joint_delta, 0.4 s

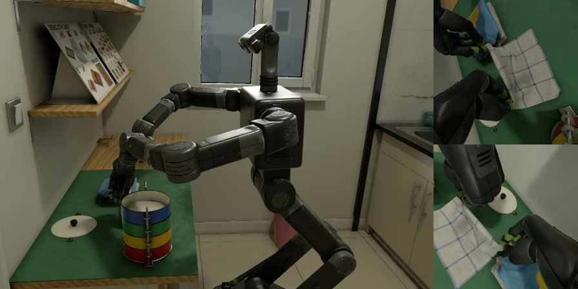R joints 91 36 -106 96 68 -43 48, 526 -86 96, -12 8 -99, 90 43 -8, 0, tips 11 52 119, 21 54 126, 4 58 127, -12 47 122, -28 50 109. L joints 82 22 -90 85 71 -70 -16, 524 63 96, 13 45 -88, -26 88 41, 0, tips 14 -39 125, 21 -51 126, 3 -47 125, -13 -47 121, -28 -49 110. Torso joints 279. Base. Camera 371 1274 700, -13 -94 -31, -99 13 3

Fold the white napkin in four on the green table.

R474492497483475517506500t507519490i499480491m500488494r500500500l500500500 L479492493482483520496501t505470486i498519491m501507496r500500500l500500500 B500500500
